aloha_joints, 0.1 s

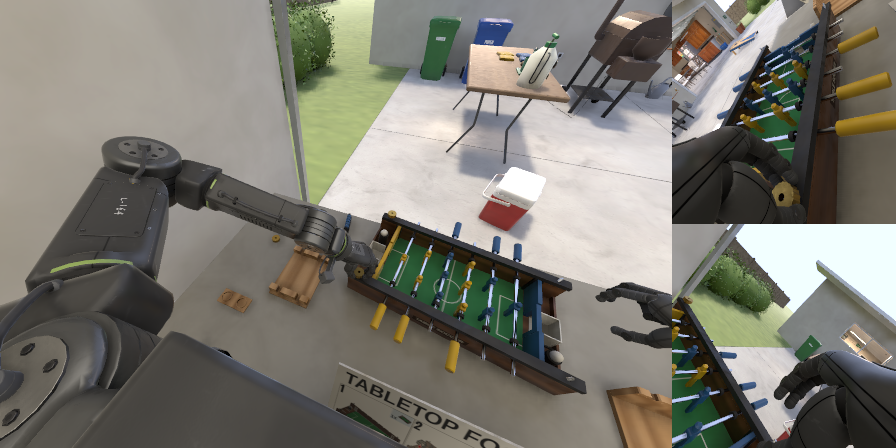R joints 63 108 -80 130 72 -12 15, 426 -362 224, 38 14 -91, 86 32 41, 38, tips 12 14 105, 20 64 105, 5 65 105, -8 34 56, -18 33 50. L joints 91 49 -117 126 52 -36 36, 407 76 103, 0 1 -100, -53 85 1, 18, tips 12 -25 104, 20 -53 105, 5 -58 105, -9 -36 47, -19 -35 43. Torso joints 722. Base. Camera 125 27 611, 62 24 -75, 36 -93 0
[1.596, 0.851, -2.047, 2.200, 0.915, -0.626, 0.630, 0.23, 0.012, -0.025, 0.104, 0.020, -0.053, 0.105, 0.005, -0.058, 0.105, -0.009, -0.036, 0.047, -0.019, -0.035, 0.043, 1.096, 1.882, -1.401, 2.265, 1.259, -0.203, 0.259, 0.47, 0.012, 0.014, 0.105, 0.020, 0.064, 0.105, 0.005, 0.065, 0.105, -0.008, 0.034, 0.056, -0.018, 0.033, 0.050, 0.722, 0.000, 0.000, 0.000]

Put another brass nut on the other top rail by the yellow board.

[1.604, 0.853, -2.045, 2.205, 0.926, -0.630, 0.627, 0.27, 0.012, -0.023, 0.104, 0.019, -0.056, 0.105, 0.005, -0.060, 0.105, -0.009, -0.036, 0.048, -0.018, -0.035, 0.044, 1.096, 1.883, -1.401, 2.265, 1.260, -0.203, 0.258, 0.46, 0.012, 0.014, 0.105, 0.020, 0.064, 0.105, 0.005, 0.064, 0.105, -0.008, 0.034, 0.055, -0.017, 0.033, 0.050, 0.722, 0.000, 0.000, 0.000]
